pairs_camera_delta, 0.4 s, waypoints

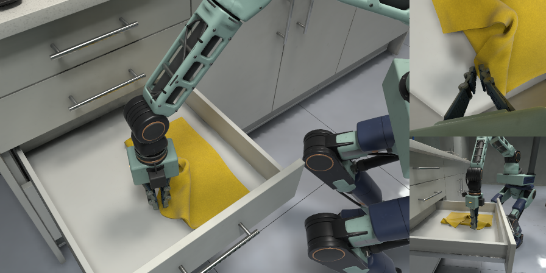R -106 150 928, 0 65 76, 96 -21 18, 10. Camera 1302, 0 -65 -76

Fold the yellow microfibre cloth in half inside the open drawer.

position x=+3 y=+2 z=+3 rotation rx=-0.8 ry=-0.6 rz=+0.0 grip=-9
